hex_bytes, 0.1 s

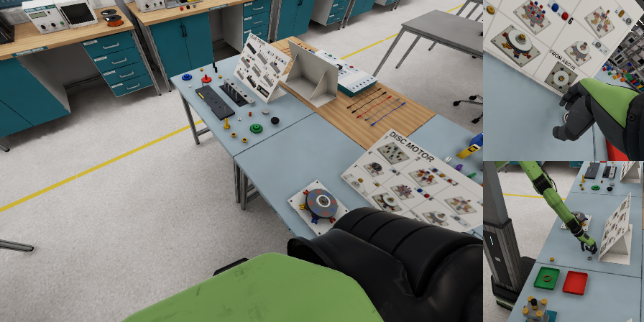R 661 791 111, -1 100 -5, 88 3 48, 44, tips 15 17 124, 23 76 125, 6 76 125, -10 40 66. Base. Head -22 56. Camera 829, 0 83 56, 100 0 0

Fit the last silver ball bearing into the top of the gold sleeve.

7B483E8037FD81983889F800800800800800800800800800800800800800800800800800
